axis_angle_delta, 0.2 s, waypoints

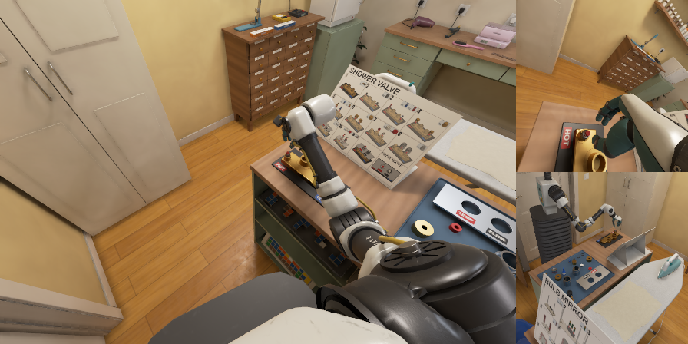R 532 -383 123, 0 0 -100, 98 -18 0, 25, tips 15 27 124, 24 66 125, 6 67 126, -10 40 65, -22 39 60. Base. Head -25 50. Camera 66 -37 643, 57 -27 -77, -42 -91 0

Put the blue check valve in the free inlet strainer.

position: 0.0 0.0 0.0; gripper: 2.5; thumb: 0.0 0.0 0.0; index: 0.0 0.0 0.0; middle: 0.0 0.0 -0.1; ring: 0.0 0.0 0.1; little: 0.0 0.0 0.0
base: 0.0 0.1 -0.6
head: 0.1 0.0
